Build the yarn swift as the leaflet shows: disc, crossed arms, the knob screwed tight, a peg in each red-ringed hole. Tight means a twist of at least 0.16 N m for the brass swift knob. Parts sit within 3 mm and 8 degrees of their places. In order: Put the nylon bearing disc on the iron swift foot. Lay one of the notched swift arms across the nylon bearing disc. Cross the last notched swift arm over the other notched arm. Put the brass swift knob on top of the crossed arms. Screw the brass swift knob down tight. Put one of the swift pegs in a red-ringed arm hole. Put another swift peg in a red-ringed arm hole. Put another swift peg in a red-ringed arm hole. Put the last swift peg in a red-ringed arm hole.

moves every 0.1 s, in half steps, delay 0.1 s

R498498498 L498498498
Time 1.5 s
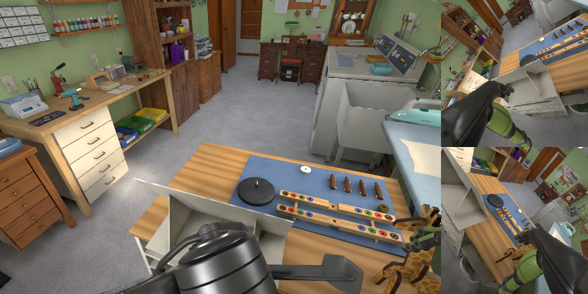C534 R585599293500600500498500600096t515488623i521606624m504606625r487607622l472604602e615612236 L504595294500600499503499400096t515512623i521394624m504394625r487393622l472396602e439587263

R498494498 L498494498
R498486498e500490498 L498488498e502488500
R498476498e502478498 L498476496e500478500
R496466498e502468498 L498466496e500466502
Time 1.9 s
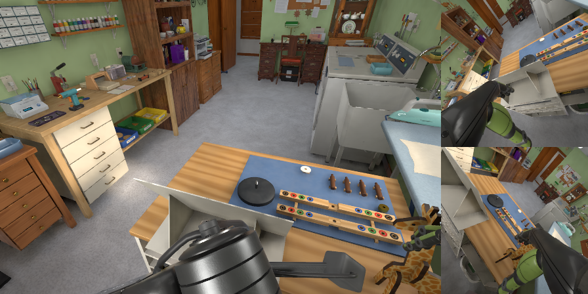C534 R585597293500600500498500600096t515488623i521606624m504606625r487607622l472604602e615611237 L504594294500600499503499400096t515512623i521394624m504394625r487393622l472396602e440586263

R498458496e502460498 L496458498e502460500
R498448498e498454502 L496448498e504454498
R498442498e496452504 L498444498e506450496
R496446498e498452502 L500446498e506450496
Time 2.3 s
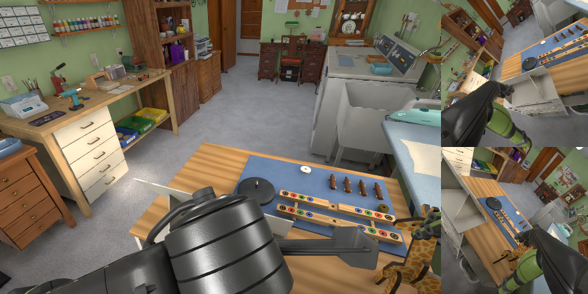C534 R585588293500600500498500600096t515488623i521606624m504606625r487607622l472604602e615602237 L504584294500600499503499400096t515512623i521394624m504394625r487393622l472396602e440578263

R498452496e500456498 L498454498e504456498
R498458496e502462498 L498460496e502462500
R498458498e500462500 L498458496e502462500
R498458498e502462498 L498458498e502460500
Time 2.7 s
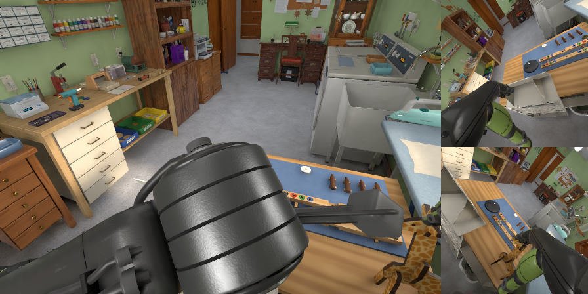C534 R585578292500600500498500600096t515488623i521606624m504606625r487607622l472604602e614592237 L504575294500600499503499400096t515512623i521394624m504394625r487393622l472396602e440568262

R498460498e502462498 L498460498e500460502
R498454496e502458498 L498456498e502456500
R498454496e502458498 L496456496e502458500
R498456498e500460500 L496456496e502460500
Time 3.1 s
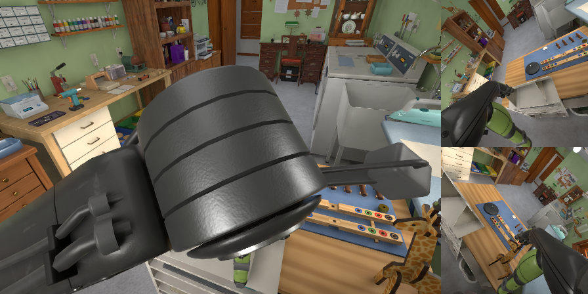C534 R585569293500600500498500600096t515488623i521606624m504606625r487607622l472604602e614583237 L504566295500600499503499400096t515512623i521394624m504394625r487393622l472396602e440559263

R498456498e500460500 L498456498e502458500
R496454498e502458498 L498456498e502456500
R496454496e502458498 L498456496e502456500
R498456496e502460498 L498456496e502458500
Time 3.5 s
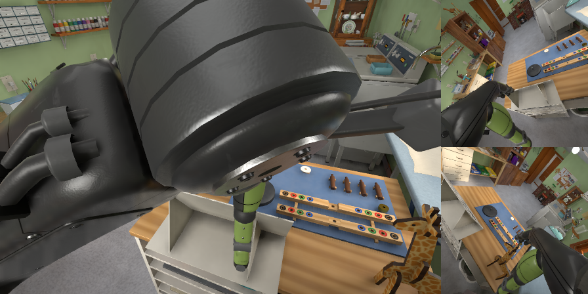C534 R585560293500600500498500600096t515488623i521606624m504606625r487607622l472604602e614574237 L504557295500600499503499400096t515512623i521394624m504394625r487393622l472396602e440550262

R498454498e500460500 L498454496e504458500
R498456498e502460498 L498456498e502460500
R498458496e502460498 L496460498e502460502
R498464496e504464496 L496464498e498462504
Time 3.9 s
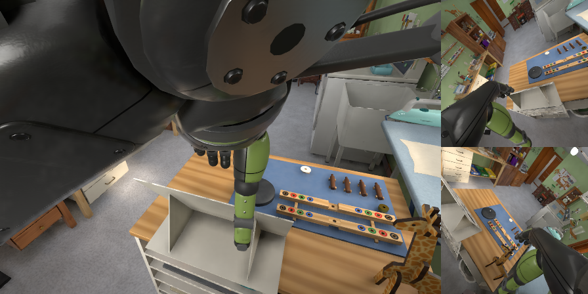C534 R585551293500600500498500600096t515488623i521606624m504606625r487607622l472604602e614565237 L504547295500600499503499400096t515512623i521394624m504394625r487393622l472396602e440541262

R498472498e506472494 L498472496e498468504
R496482498 L498484496e500482502
hold
R498496496
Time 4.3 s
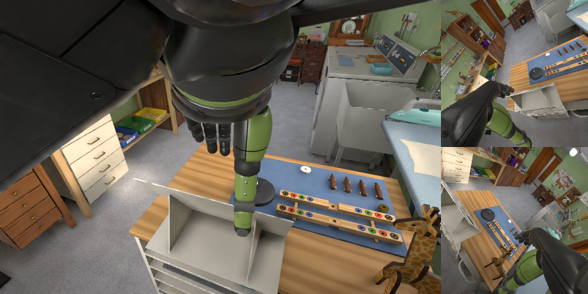C534 R585547293499600500498500600096t515488623i521606624m504606625r487607622l472604602e615559236 L504543295500600499503499400096t515512623i521394624m504394625r487393622l472396602e439534263

R498496496
hold
hold
B502502498
B509507489
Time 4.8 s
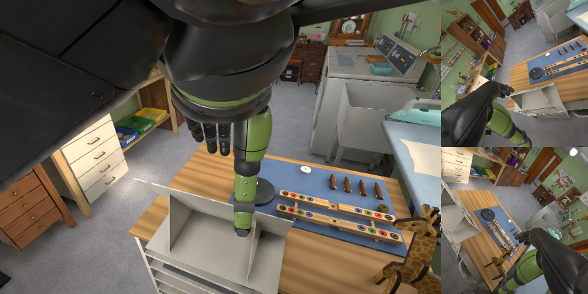C534 R585547293500600500498500600096t515488623i521606624m504606625r487607622l472604602e615559236 L504543294500600499503499400096t515512623i521394624m504394625r487393622l472396602e439534263

B520514476
B531522463
B541529454
B548533446
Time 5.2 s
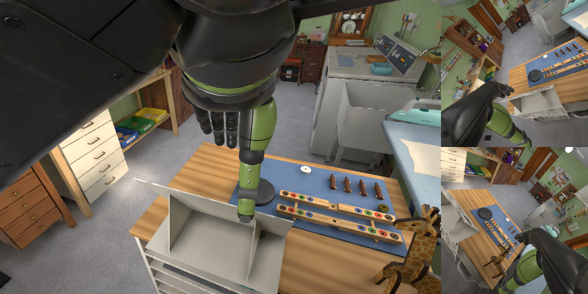C534 R587546292499600501504499600096t515488623i521606624m504606625r487607622l472604602e612559236 L506542299500600500497500400096t515512623i521394624m504394625r487393622l472396602e438534274

B551535441
B551535440
B550534442
B545530448
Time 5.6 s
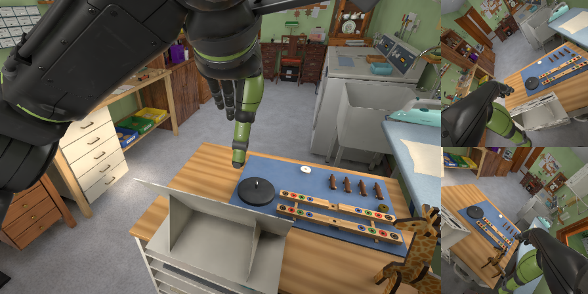C534 R587547299500600500521500598096t515488623i521606624m504606625r487607622l472604602e604559236 L509543319500600499480499402096t515512623i521394624m504394625r487393622l472396602e439534303

B538526456
B528520468
B517513480
B506506493
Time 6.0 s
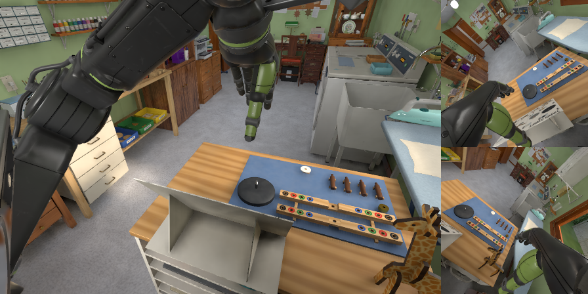C534 R590547302500600500534500594096t515488623i521606624m504606625r487607622l472604602e598559237 L516543333500600499467499406096t515512623i521394624m504394625r487393622l472396602e444534325

B500506499
B499515501
B499526500
B500536500
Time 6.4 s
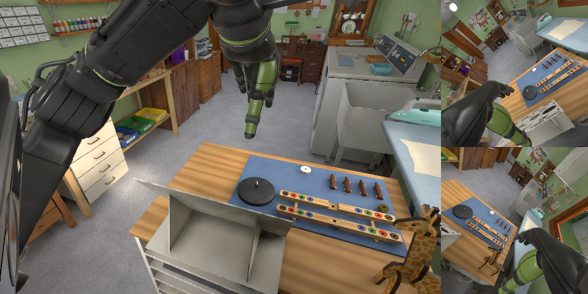C534 R590547300499600501535499594096t515488623i521606624m504606625r487607622l472604602e595559238 L515543332499600500465500406096t515512623i521394624m504394625r487393622l472396602e442534329

B500545500
B501553499
B500559499
B500564499
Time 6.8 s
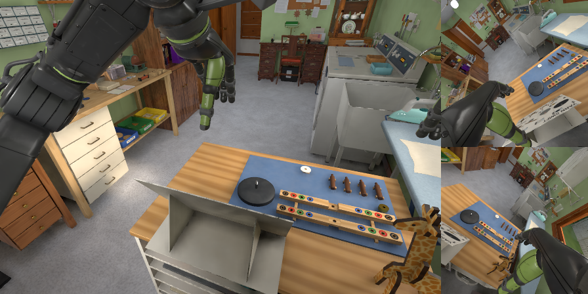C534 R570547310500600500535500594096t515488623i521606624m504606625r487607622l472604602e578558246 L496543341500600499466499406096t515512623i521394624m504394625r487393622l472396602e423535336

B500567499
B500569499
B500569500
B500567500
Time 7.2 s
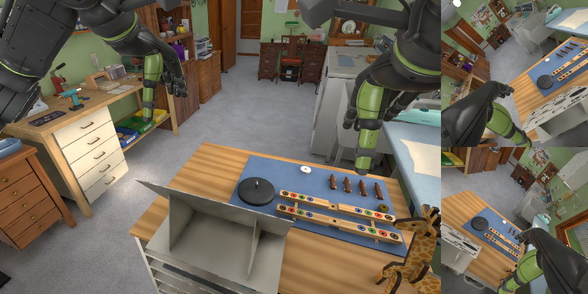C534 R545547318500600501535500594096t515488623i521606624m504606625r487607622l472604602e551559255 L470543349500600500465500406096t515512623i521394624m504394625r487393622l472396602e398534345

B500564499
B500561499
B500555499
B500547500
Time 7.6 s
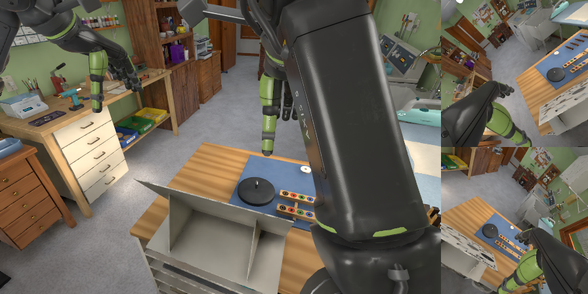C534 R518547328500600500536500593096t515488623i521606624m504606625r487607622l472604602e525559264 L444543360500600499465499406096t515512623i521394624m504394625r487393622l472396602e373534355

B500539500
B500530500
B500520500
B500510500
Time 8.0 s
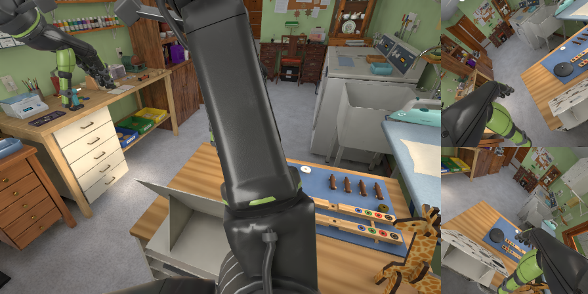C534 R503546334500600500536500593096t515488623i521606624m504606625r487607622l472604602e509559270 L428543366500600499465499406096t515512623i521394624m504394625r487393622l472396602e356534361

B500504497
B500504492
B500509486
B500516479
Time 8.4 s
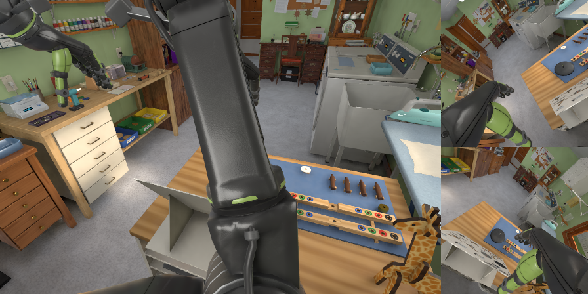C534 R500547334500600500537500593096t515488623i521606624m504606625r487607622l472604602e506559270 L427543366500600499464499407096t515512623i521394624m504394625r487393622l472396602e354534363

B501521472
B501526465
B502531459
B502535453
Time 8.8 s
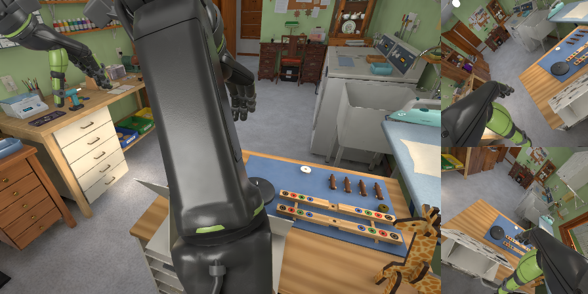C534 R497547328500600500542500591096t515488623i521606624m504606625r487607622l472604602e497559264 L425543366500600499458499409096t515512623i521394624m504394625r487393622l472396602e353534368

B502538447
B503542442
B503546437
B504550432
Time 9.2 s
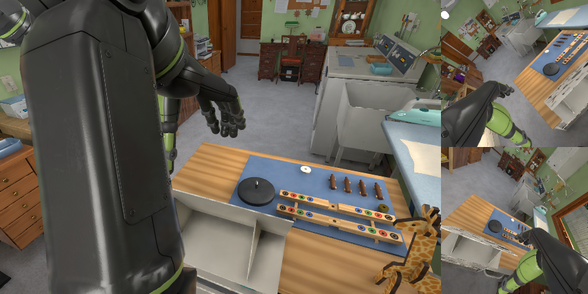C534 R490547316500600500555500583096t515488623i521606624m504606625r487607622l472604602e480559252 L425543364499600500445499416096t515512623i521394624m504394625r487393622l472396602e354534377

B504553428
B504555425
B505557421
B505559419
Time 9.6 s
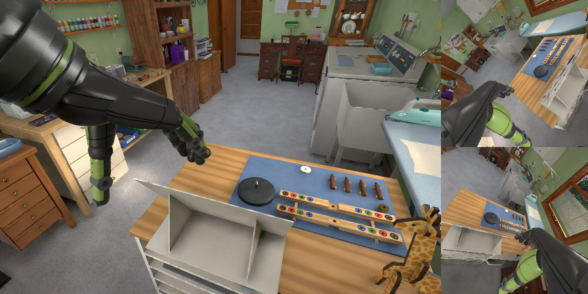C534 R475547300500600501573500568096t515488623i521606624m504606625r487607622l472604602e453559241 L423543362499600500427499431096t515512623i521394624m504394625r487393622l472396602e356534390

B505561417
B506562416
B506562415
B506562414
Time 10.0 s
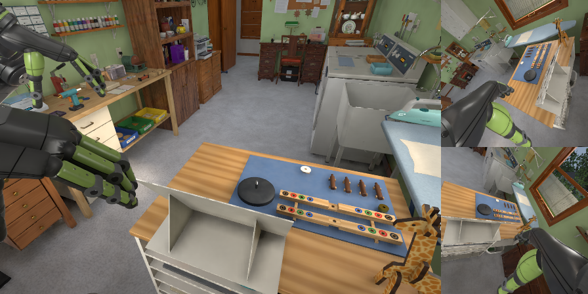C534 R456547287500600501588500548096t515488623i521606624m504606625r487607622l472604602e420559235 L420543359499600500413499451096t515512623i521394624m504394625r487393622l472396602e363534403

B506563414
B506562415
B505561416
B505559419
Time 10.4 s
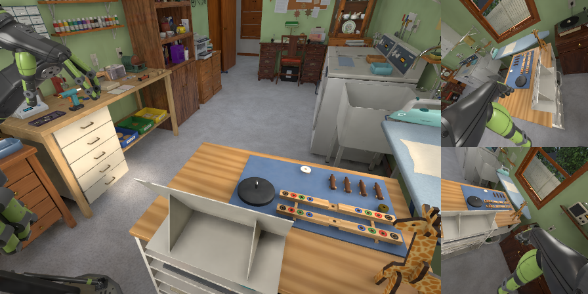C534 R434547279500600501597500524096t515488623i521606624m504606625r487607622l472604602e386559238 L417543358499600500403499475096t515512623i521394624m504394625r487393622l472396602e373534415

B505558421
B504555424
B504553428
B504550432
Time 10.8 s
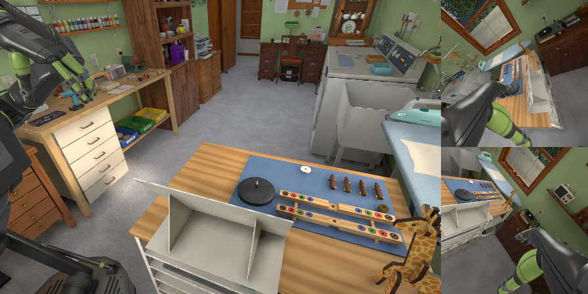C534 R411547277500600500600500501096t515488623i521606624m504606625r487607622l472604602e355559248 L414543358499600500400499499096t515512623i521394624m504394625r487393622l472396602e384534423

B504547436
B503543441
B502539446
B502535451
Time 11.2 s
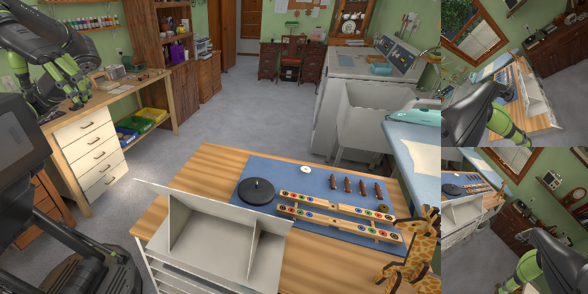C534 R394547280500600500598500482096t515488623i521606624m504606625r487607622l472604602e332559262 L412543358499600500402499518096t515512623i521394624m504394625r487393622l472396602e395534428

B502531457
L498498502 B501527464
B500522471
B500517477
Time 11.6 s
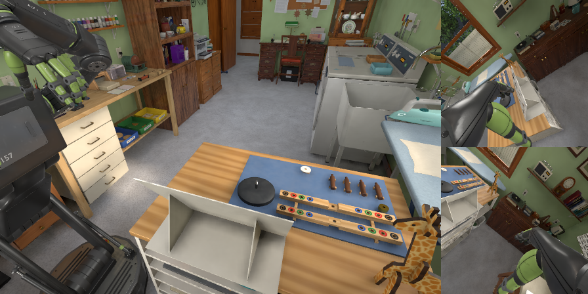C534 R382547283500600500595500469096t515488623i521606624m504606625r487607622l472604602e318559273 L410543358499600500405499531096t515512623i521394624m504394625r487393622l472396602e402534430

B501512484
B501506491
B500503497
B500506500
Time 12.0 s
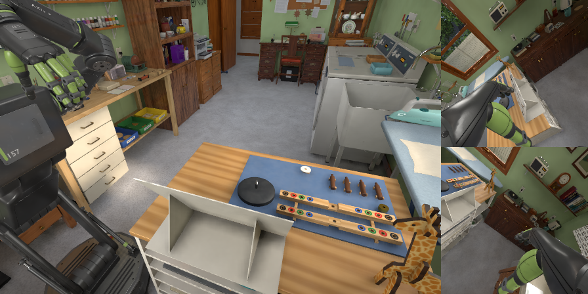C534 R377547285501600500593500464096t515488623i521606624m504606625r487607622l472604602e314559278 L410543359499600500406499535096t515512623i521394624m504394625r487393622l472396602e406534430

B500513500
B500521500
B500529500
B500536500
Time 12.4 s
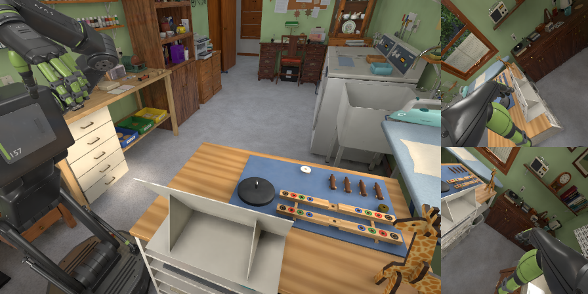C534 R379547288501600501593500464096t515488623i521606624m504606625r487607622l472604602e316559283 L411543362500600501407499536096t515512623i521394624m504394625r487393622l472396602e408534436

B500543500
B500549500
B500554500
B500559500
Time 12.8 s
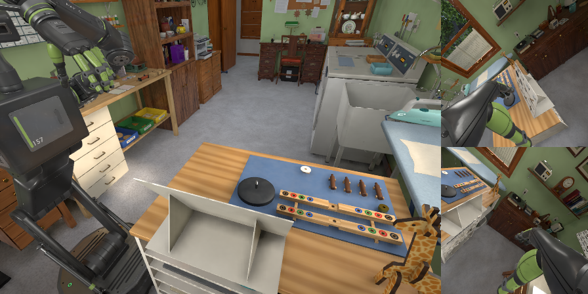C534 R386547306500600500593500464096t515488623i521606624m504606625r487607622l472604602e322559300 L418543380499600500406499535096t515512623i521394624m504394625r487393622l472396602e414534452

B500564501
B500567501
B500569500
B500571500
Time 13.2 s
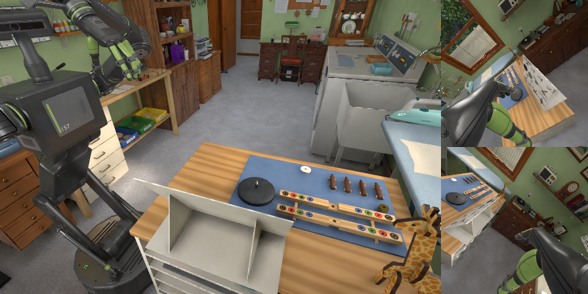C534 R395547331500600500593500464096t515488623i521606624m504606625r487607622l472604602e332559325 L428543405499600500406499535096t515512623i521394624m504394625r487393622l472396602e424534477

B500572500
B500572500
B500571500
B500570501
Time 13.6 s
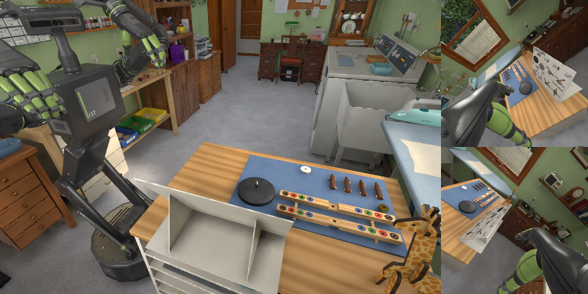C534 R406547360500600500593500464096t515488623i521606624m504606625r487607622l472604602e343559353 L439543434499600500406499535096t515512623i521394624m504394625r487393622l472396602e435534506

B500567501
B500563500
B500559500
B500554500
